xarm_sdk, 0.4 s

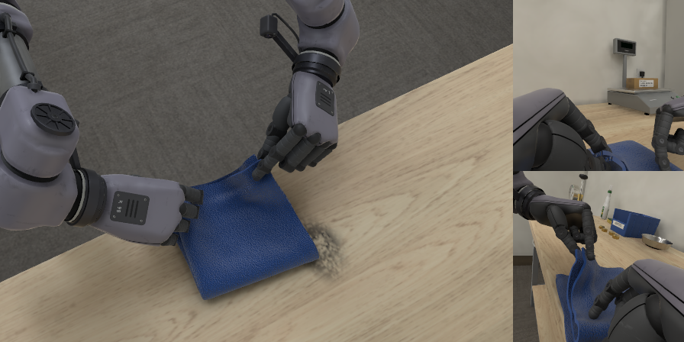R 487 -83 32, -20 40 -90, 64 75 19, 15, tips 15 25 124, 22 68 126, 5 43 74, -11 40 66, -27 38 60. L 508 30 70, 22 -73 -64, -88 13 -45, 0, tips 13 -39 126, 21 -54 127, 5 -45 63, -12 -43 55, -28 -40 51. Base. Camera 833 -185 740, -42 27 -87, 46 89 5
right.set_servo_cartesian([486.6, -82.6, 32.4, 168.1, -23.6, 144.5])
right.set_gripper_position(136)
right.move_thumb(14.6, 25.1, 124.1)
right.move_index(22.3, 67.8, 125.7)
right.move_middle(5.0, 43.2, 74.4)
right.move_ring(-11.3, 40.1, 66.2)
right.move_little(-27.0, 37.5, 59.8)
left.set_servo_cartesian([508.3, 30.4, 69.5, -144.8, -38.1, -122.0])
left.set_gripper_position(0)
left.move_thumb(12.8, -39.1, 125.6)
left.move_index(21.0, -53.8, 126.6)
left.move_middle(5.0, -44.7, 62.9)
left.move_ring(-11.8, -42.9, 55.5)
left.move_little(-27.8, -40.4, 50.5)
base.move(0.0, 0.0, 0.0)

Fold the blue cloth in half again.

right.set_servo_cartesian([488.5, -84.2, 29.5, 167.6, -23.6, 144.7])
right.set_gripper_position(71)
right.move_thumb(14.6, 29.1, 124.1)
right.move_index(21.2, 61.5, 125.7)
right.move_middle(5.0, 43.3, 73.8)
right.move_ring(-11.5, 40.0, 65.8)
left.move_thumb(16.2, -56.1, 120.2)
left.move_index(19.1, -37.0, 119.9)
base.move(0.1, 0.1, 0.0)
